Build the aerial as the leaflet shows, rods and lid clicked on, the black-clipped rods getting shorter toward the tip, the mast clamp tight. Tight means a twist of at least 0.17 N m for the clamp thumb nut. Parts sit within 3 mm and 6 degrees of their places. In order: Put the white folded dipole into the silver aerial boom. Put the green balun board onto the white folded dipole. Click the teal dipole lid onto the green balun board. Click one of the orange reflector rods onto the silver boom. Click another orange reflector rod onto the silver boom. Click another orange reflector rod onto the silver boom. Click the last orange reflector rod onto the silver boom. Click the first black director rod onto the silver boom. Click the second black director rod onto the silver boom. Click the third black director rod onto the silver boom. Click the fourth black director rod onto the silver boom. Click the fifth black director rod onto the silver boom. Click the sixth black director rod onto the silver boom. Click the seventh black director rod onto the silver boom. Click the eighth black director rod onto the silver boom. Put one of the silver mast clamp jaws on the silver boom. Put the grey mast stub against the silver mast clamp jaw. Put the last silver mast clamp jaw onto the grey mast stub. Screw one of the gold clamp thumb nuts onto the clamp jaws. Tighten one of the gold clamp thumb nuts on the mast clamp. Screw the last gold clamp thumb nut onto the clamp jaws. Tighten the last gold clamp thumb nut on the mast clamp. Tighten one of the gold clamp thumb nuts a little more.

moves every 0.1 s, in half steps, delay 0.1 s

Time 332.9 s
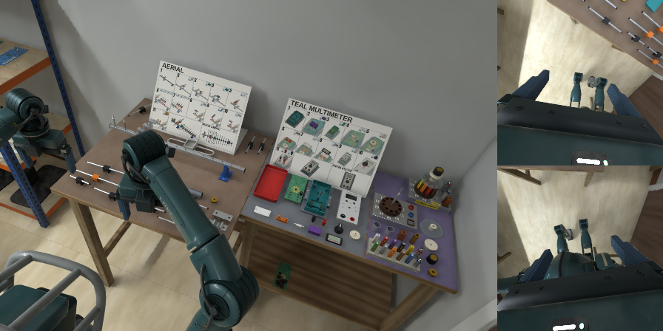C544 R468668365500600501600500493110e513650316 L388689417501600499600499491110e353670361

hold
R500496500 L500496500
R500488500e500488500 L500488500e500488500
R500476500e502474500 L500476500e498474500
R500466500e502462500 L500464500e498462500
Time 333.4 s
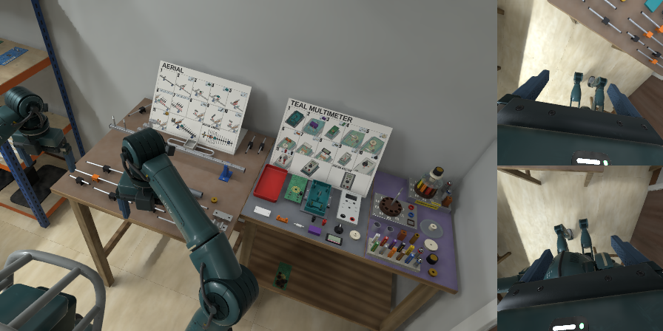C544 R468666365500600501600500493110e513649316 L388687417501600499600499491110e353669361

R500456500e500458500 L500456500e502458500
R500446500e494456501 L500448500e508456499
R500448500e492456499 L500448500e508456499
R500458500e500460502 L500458500e502458500
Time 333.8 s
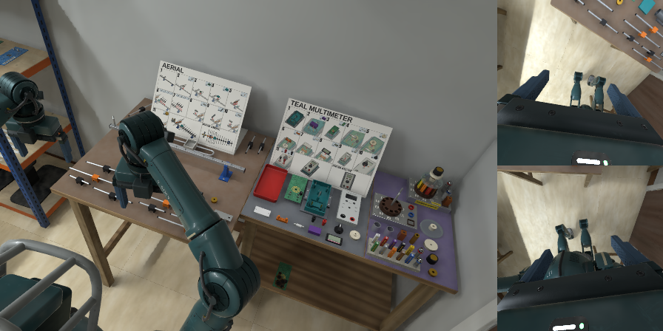C544 R468656365500600501600500493110e513640316 L388677417501600499600499491110e354660361

R500460500e500458498 L500460500e500458500
R500462500e502460500 L500460500e498460500
R500460500e500460500 L500460500e500460500
R500460500e498460498 L500460500e500460500
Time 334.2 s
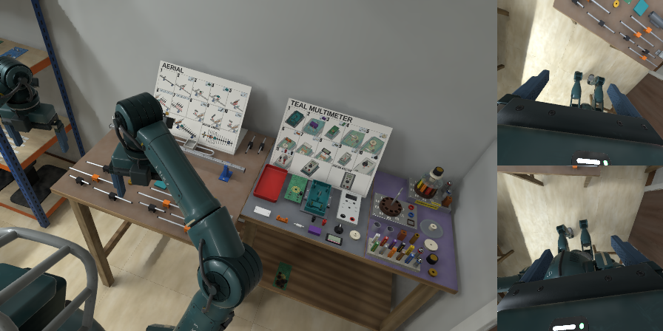C544 R468647365500600501600500493110e513631316 L388668417501600499600499491110e354650361

R500460500e502460502 L500462500e500460500
R500458500e500458500 L500458500e500458500
R500460500e500458500 L500458500e500460500
R500458500e498458498 L500458500e500460500
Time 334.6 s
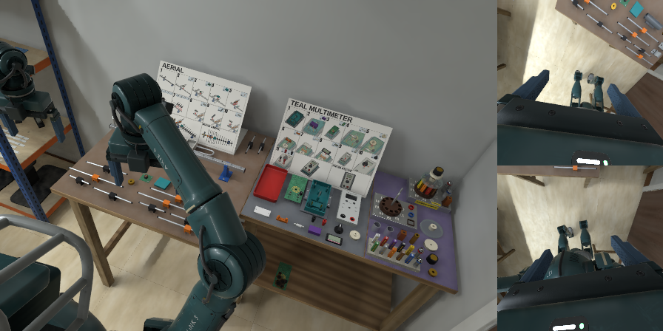C544 R468638365500600501600500493110e513622316 L387659417501600499600499491110e354642361

R500460500e500460500 L500460500e500460500
R500460500e500460500 L500462500e500460500
R500462500e504462504 L500462500e498460500
R500466500e506462501 L500466500e494462501
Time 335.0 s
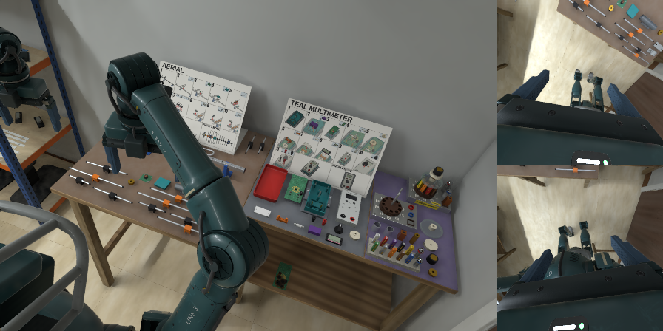C544 R468629365500600501600500493110e512613316 L388650417501600499600499491110e354633361

R500474500e508464499 L500474500e490464501
R500486500e504478498 L500486500e494478501
hold
hold
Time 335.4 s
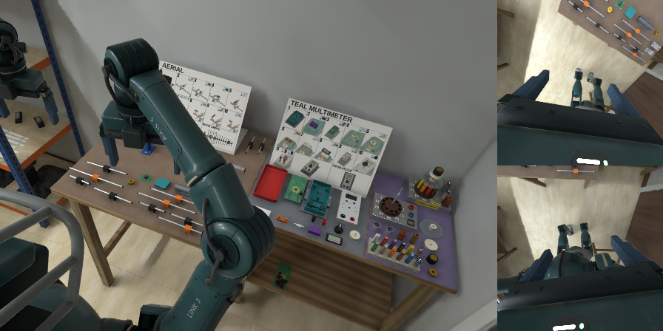C544 R468625365500600501600500493110e514606316 L388646417501600499600499491110e353626361

hold
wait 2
R498500500
R494502503500500504500
R488504505501500508500
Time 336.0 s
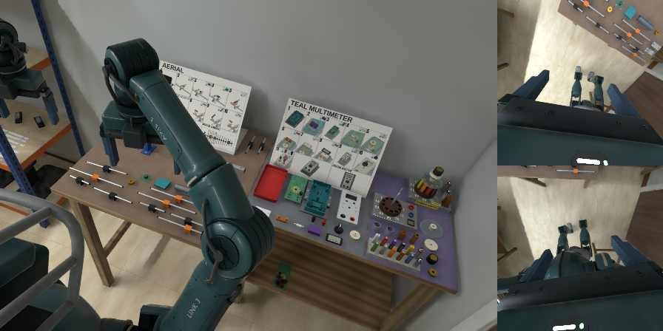C544 R468625365500600501600500493110e513606316 L388646417501600499600499491110e353626361

R483506506501502512500
R475506509500502518500
R467506510500504522500
R461506510501504526500
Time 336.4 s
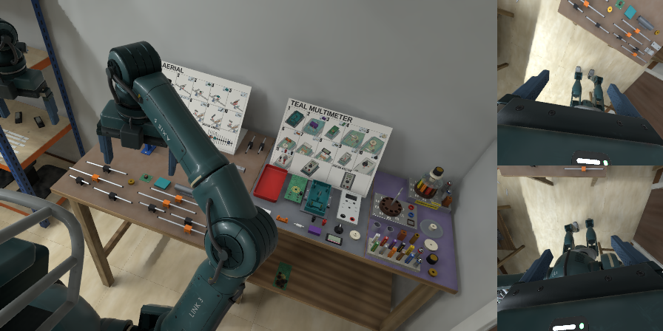C544 R464626366491600502599509492110e515607317 L388645417501600499600499491110e353626361

R455504511499506530500
R449502511498508534500e517508506
R445498510496510539500e517510504
R441490508493512545500e521514508
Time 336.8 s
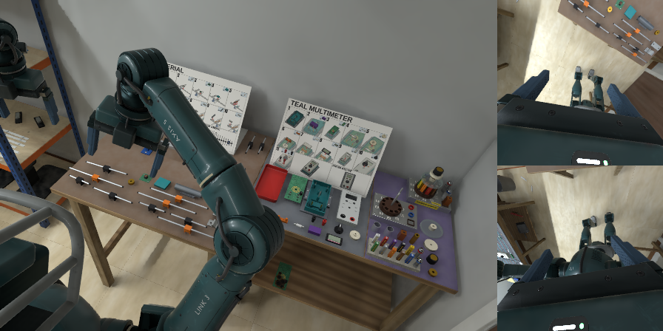C544 R455626369470595502595530488110e518609319 L388645417501600499600499491110e353626361

R439482508491514547500
R439474508487516550500
R441464510482520554500
R445454512478522559500
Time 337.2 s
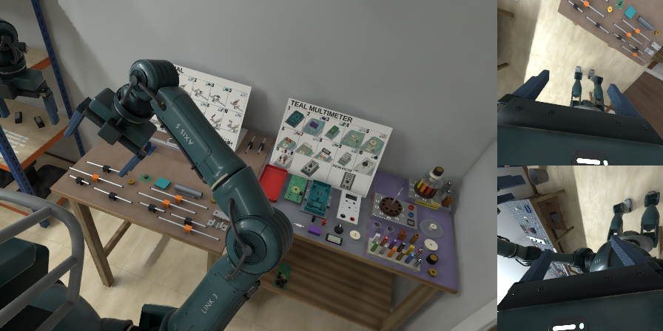C544 R442622371439579501577559475110e523612321 L388645417501600499600499491110e353626361

R451444515472526561500
R460436520466528562500
R473430527462528562500
R488426535457530565500
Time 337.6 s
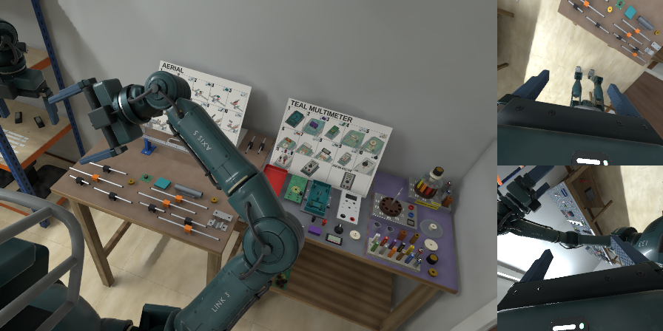C544 R432610375411546502538577449110e529618324 L388645417501600499600499491110e353626361

R503424544451532566500
R520430554447532566500
R535440565442532564500
R552452575436532565500
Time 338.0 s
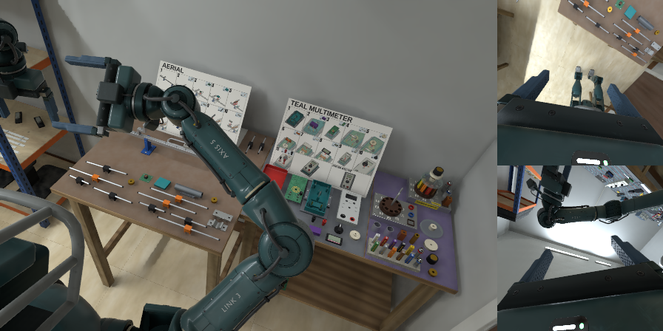C544 R433595385401502516488559420110e536624326 L388645417501600499600499491110e353626361

R567468579434532563500
R577490584430534564500
R588510587428534562500
R593536585428534560500
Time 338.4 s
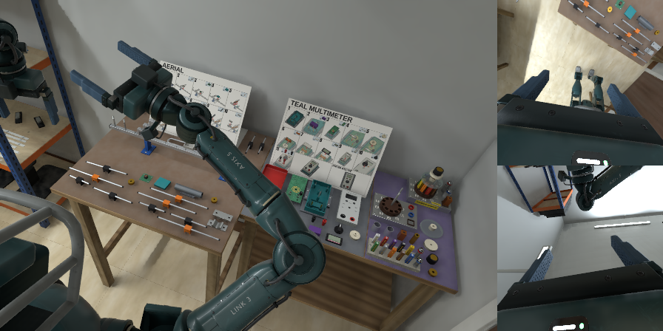C544 R447589402416472547451499413110e542632327 L388645417501600499600499491110e353626361

R599560580426534558500e528536495
R598582568425534554500e526536495
R599604558423536554500e523536494
R612628553414538563500e525536487
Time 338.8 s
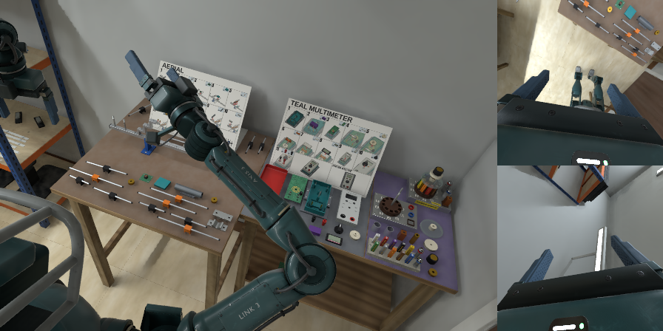C544 R468602419445478580448434446110e548640325 L388645417501600499600499491110e353626361

R632642548408542578500e522532484
R641650537409548590500e522530480
R633648518415552591500e518526480
R618644498421554589500e516524480
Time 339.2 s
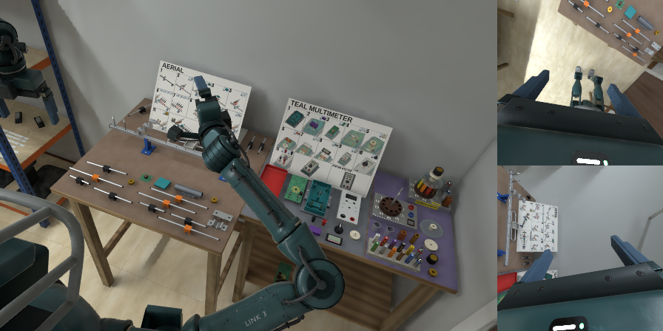C544 R495633427475516596493401515110e554647322 L388645417501600499600499491110e353626361

R600638479426556584500e516524480
R583632463432558578500e514522482
R567624451435558569500e512522483
R556612440436558565500e510522485
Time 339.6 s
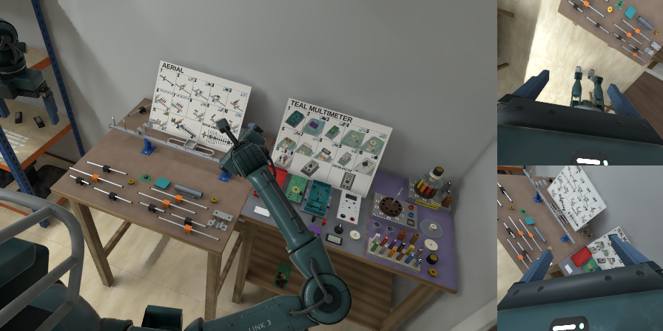C544 R516663423489557581564441550110e557653317 L388645417501600499600499491110e353626361

R545598433438556559500e510520483
R535590430441554552500e508518485
R525578435446550544500e507516487
R524572439449548535500
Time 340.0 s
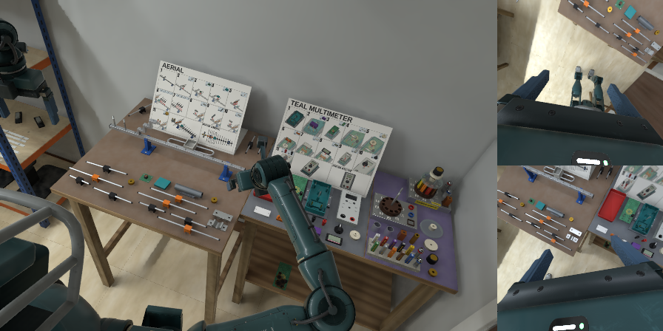C544 R525684409486583553596498528110e560658313 L388645417501600499600499491110e353626361

R527572451452546525500
R536578464455544511500
R546584477460540498500
R548582483467536489500
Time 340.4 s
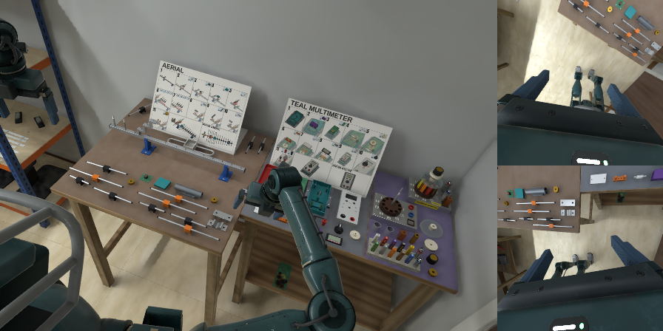C544 R531700398482595526597521489110e561661313 L388645417501600499600499491110e353626361

R549574485472532485500
R541558486478526484500 L500500500
R533546486483520488500
R525534489487514491500
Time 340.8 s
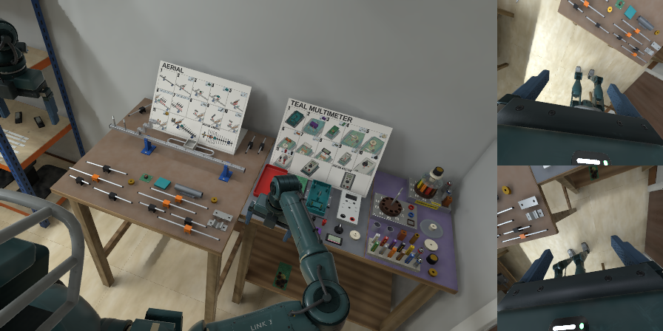C544 R541716395495600508592507462110e560662318 L388645417501600499600499491110e353626361

R517520494493508493500
R508510497496504496500
hold
hold
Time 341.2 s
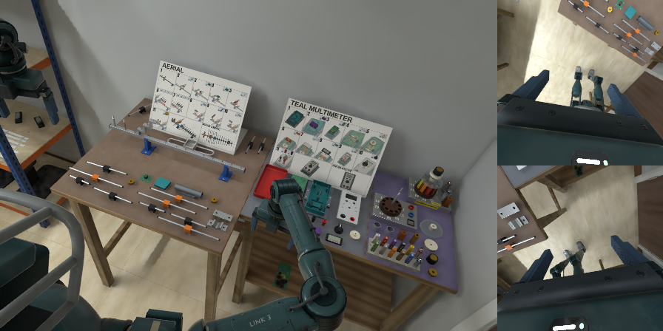C544 R545722394501600501589500455110e559662320 L388645417501600499600499491110e353626361

hold
hold
L504504502500498498500
L511510505500496496500
L517516508501494492500
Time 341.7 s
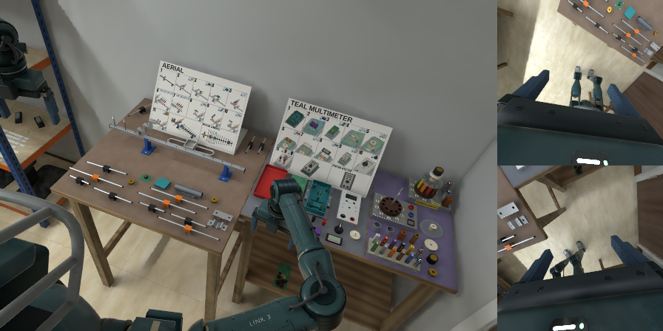C544 R545722394501600500589500455110e559662320 L388646418502600499600498492110e353626361

L525520511501492488500
L533526513498488484500e497508506
L542534514498484482500e495508507
L550540513496482478500e493514509
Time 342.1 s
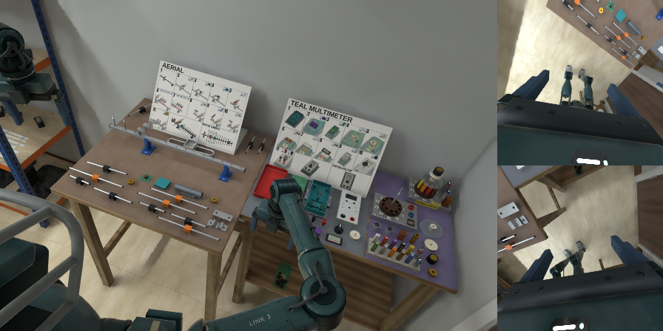C544 R545722394501600501589500455110e559662320 L394651420512599499599488500110e352628363

L556542512493478473500e491520511
L562542512491472469500e487522511
L570544511486466465500e487524513
L575544508480462462500e487524513
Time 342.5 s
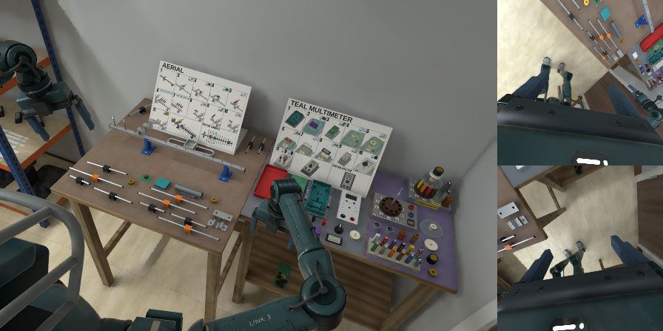C544 R545722394501600500589500455110e559662320 L407660423532595497593469520110e351632365

L579544506474458461500e487528513
L579542506468452459500e485532514
L579540506459448456500e483534514
L577536506451442455500e483536514
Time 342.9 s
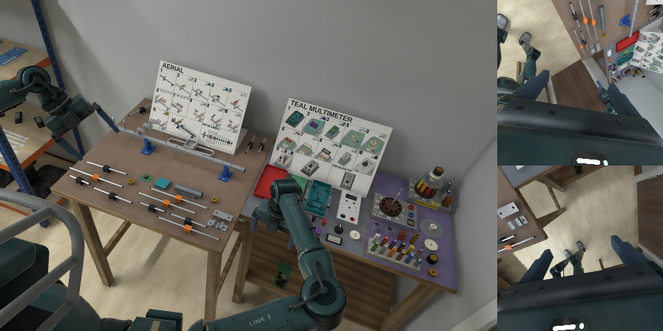C544 R545722394501600500589500455110e559662320 L424670424560580494568453557110e348638368

L571534509441438456500e481540512
L566534513433434455500e481540512
L554534518425430456500e481538510
L541540526417428456500e481540508
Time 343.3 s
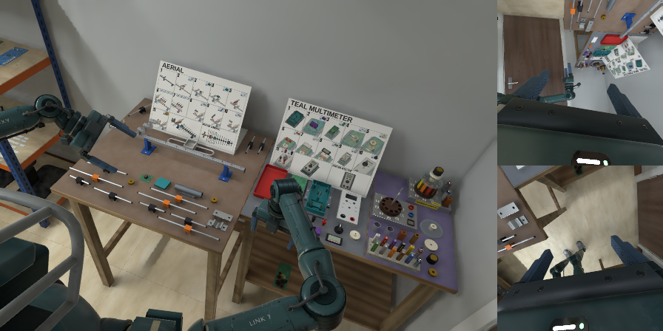C544 R545722394501600501589500455110e559662320 L439677427585553498517475595110e345646371

L528550533409426459500e481546508
L514564539401422460500e481548508
L500572540397420461500
L492582537393420461500
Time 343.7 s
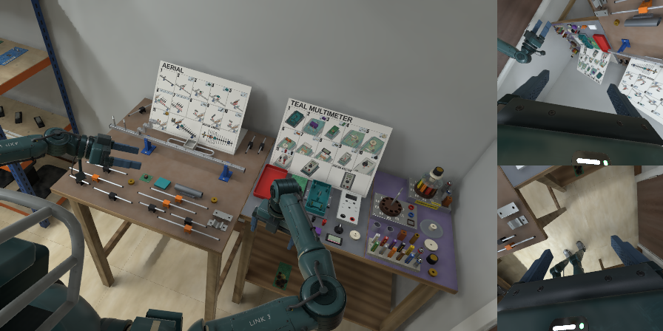C544 R545722394501600501589500455110e559662320 L444689435592532521465546582110e341655373

L485592532387418462500
L482592522388418464500
L485576510396424467500
L492560499407432472500
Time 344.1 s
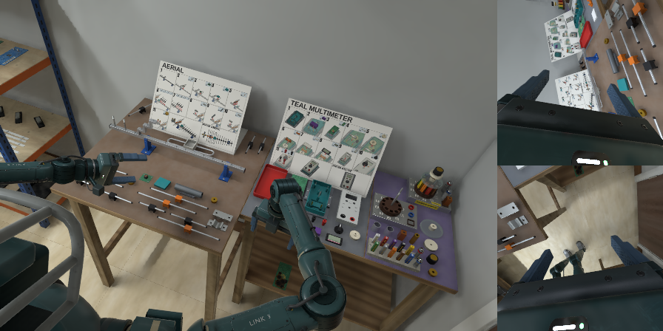C544 R545722394501600500589500455110e559662320 L440709441580537548462592493110e340663374

L495554488415438477500e517494506
L494558477416438481500
L486562467416436483500
L463554476418426486500
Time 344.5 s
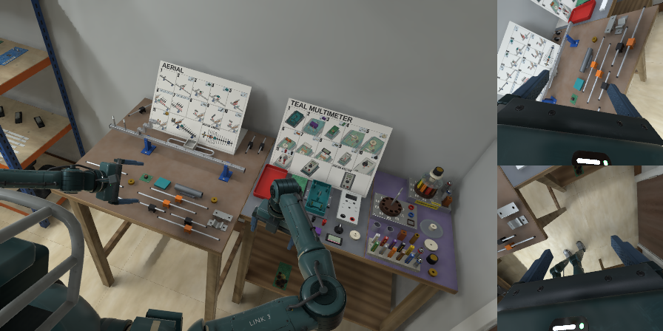C544 R545722394501600500589500455110e559662320 L439722437563558552497568427110e343662375

L437540491427418490500
L420524502439414492500
L414518503447416494500e481510494
L415514495451422495500e477516492
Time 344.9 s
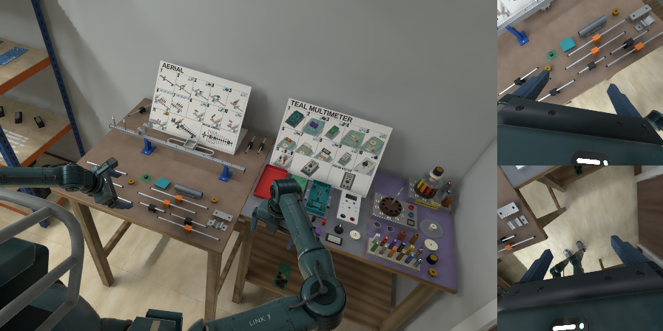C544 R545722394501600501589500455110e559662320 L425730434537580546553522418110e342663375

L422510482453428497500e479512492
L427508475458432500500e483512494
L437504470462436502500e487510495
L442500466464442502500e485508494
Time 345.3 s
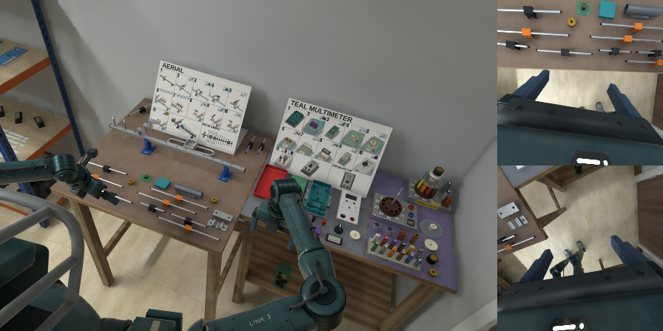C544 R545722394500600501589500455110e559662320 L409731430517593532589499454110e338666374

L448498465468448503500e489506495
L454496465470454505500e489506495
L462494468474462505500e489508495
L469492471478468504500e489506495
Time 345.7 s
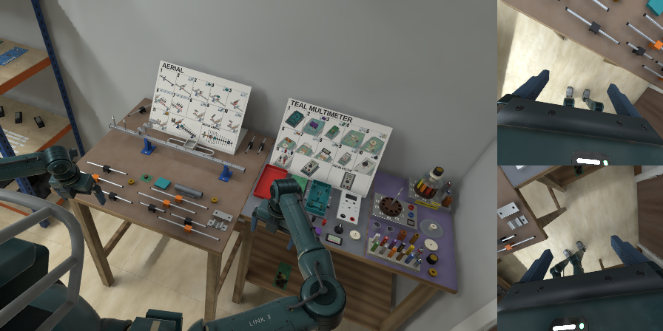C544 R545722394500600501589500455110e559662320 L399730422507599513600495492110e335667372

L473494475483472506500e494504497
L480494478485478506500e498500498
L484494484488484503500e498500498
L491496491494490501500e496504498
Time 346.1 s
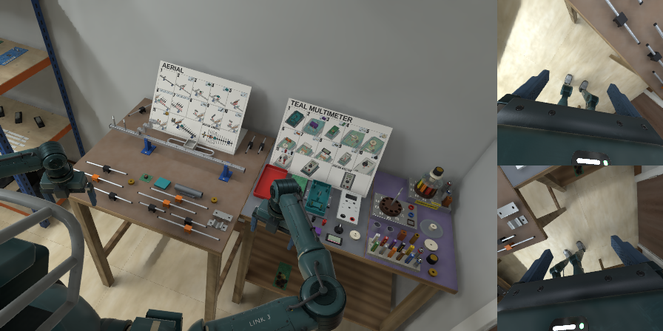C544 R545722394501600500589500455110e559662320 L393729417502600501599498512110e333668371

L493498495496494500500
hold
hold
hold
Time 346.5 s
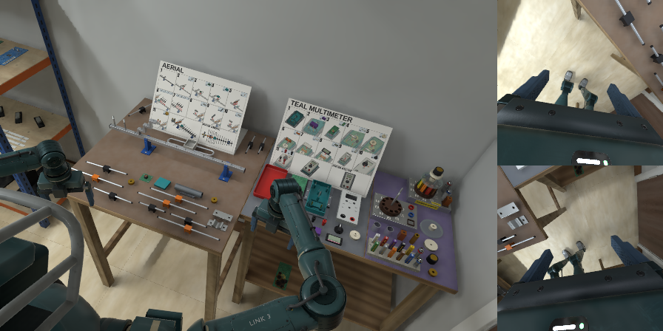C544 R545722394501600501589500455110e559662320 L392728416501600499599499516110e332669371

hold
B504501497
B512504490
B523508480
B533511471
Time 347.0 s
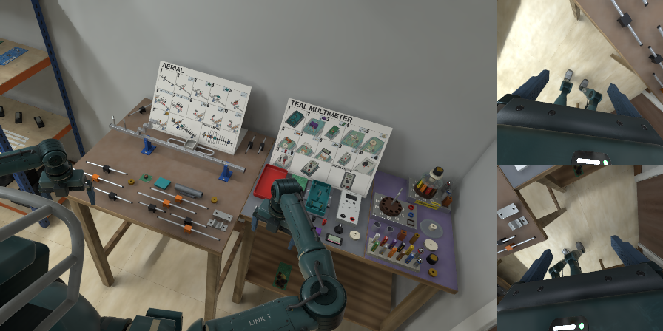C544 R546721394501600501589500454110e559662320 L393728418501600499599499514110e333669374

B543513463
B550515456
B556517451
B561519448
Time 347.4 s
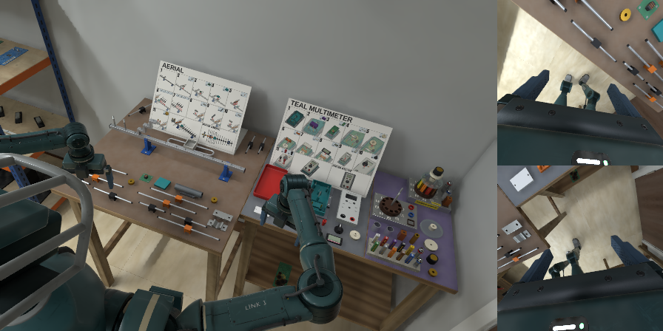C544 R553722399501600501583500445110e558662324 L404728439501600499600499504110e339669402

B563519447
B562518446
B560517447
B556517451
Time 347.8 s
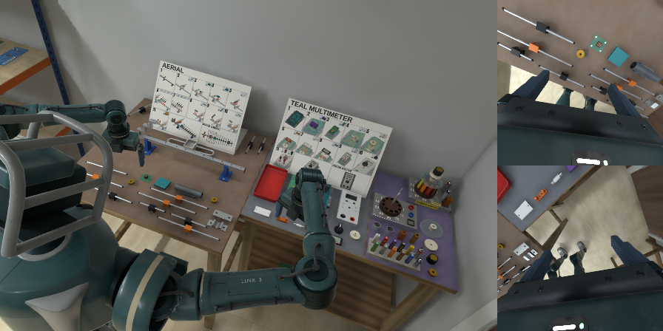C544 R564722406501600500573500432110e557662331 L424728470501600498599499487110e354669443

B551516456
B544514461
B535510470
B525508478
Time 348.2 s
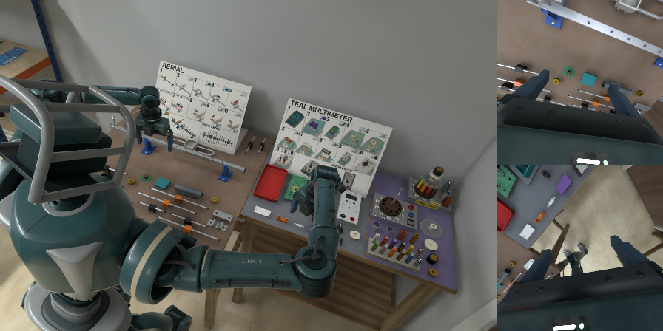C544 R574722409501600500563500423110e557662336 L444729492501600498596499474110e371669475

B514505487
hold
hold
hold
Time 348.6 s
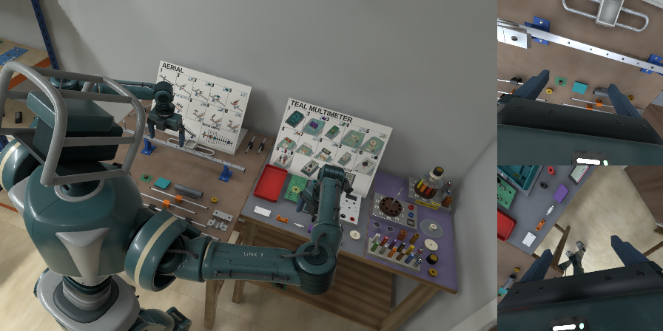C544 R578722410501600500560500420110e557662337 L452729498501600498595499469110e378669485

hold
hold
hold
hold
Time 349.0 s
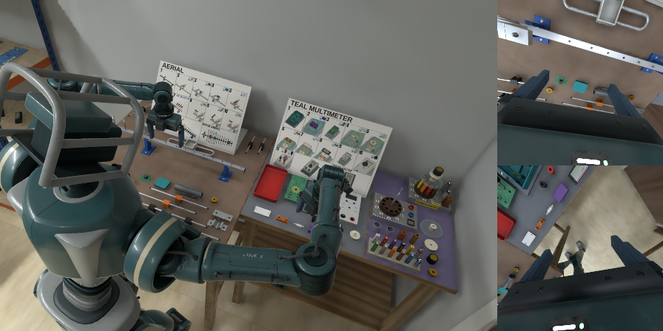C544 R578722410501600500560500420110e557662337 L451728498501600498595499470110e378669485

L509504507500500500497
L520508514500500500466
L531518525
L538526538500500500460
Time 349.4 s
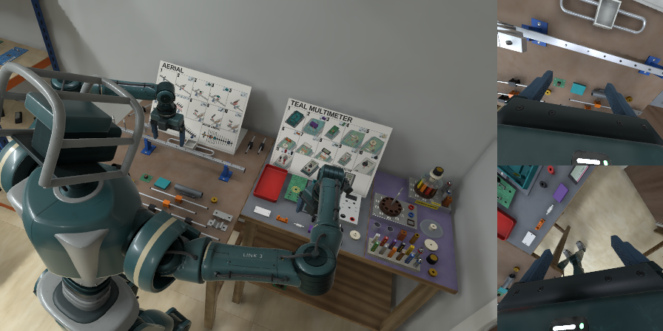C544 R578722410501600500560500420110e557662337 L454730500501600498595499470093e380669485

L542536556500500500467
L544544570
L540552574
L536554573
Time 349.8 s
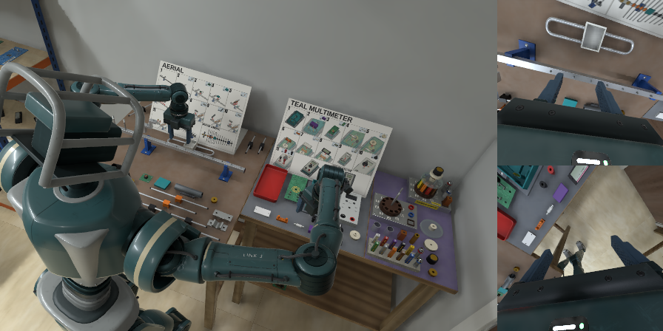C544 R578722410501600500560500420110e557662337 L463738513500600498595499470057e393674485

L531550565
L528542555
L520534538
L510526517
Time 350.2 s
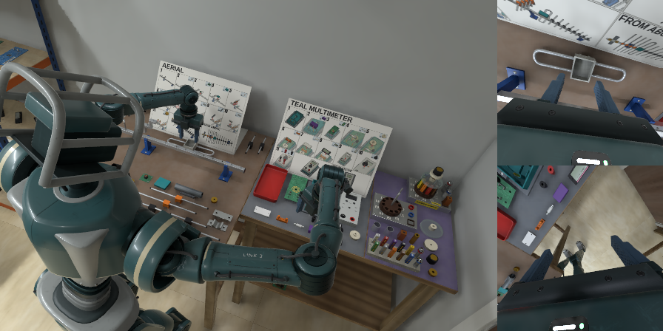C544 R578722410501600500560500420110e557662337 L469748526500600497595499470056e411683480

L505516508
L502506504502502500500
hold
hold
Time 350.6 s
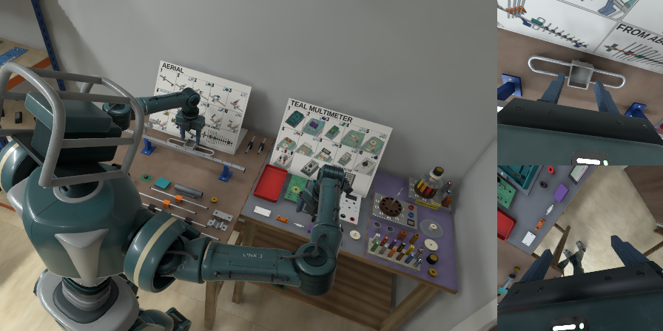C544 R578722410501600500560500420110e557662337 L470751527501600498595499469056e417685477

L498510500
L500522500502500500500
L500528502
L500526504502500500500
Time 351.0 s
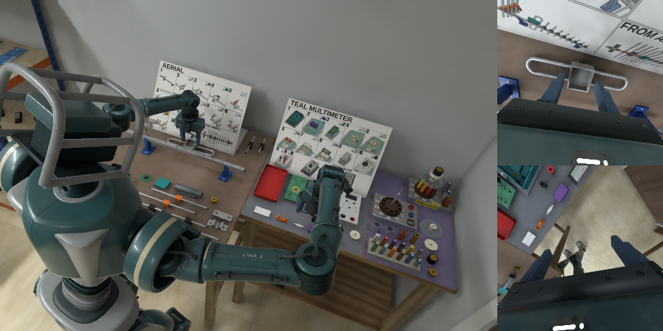C544 R578722410501600500560500420110e557662337 L470754527501600499595499469056e417686477

L498520502
L498514500
L500506502
hold
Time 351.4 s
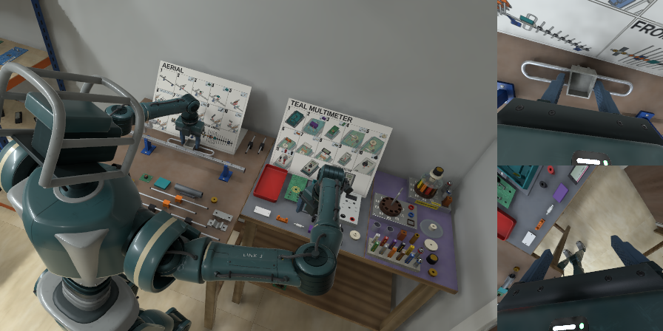C544 R578722410501600500560500420110e557662337 L470758528501600500595499469056e419689476

hold
L500500500500500500476
hold
hold
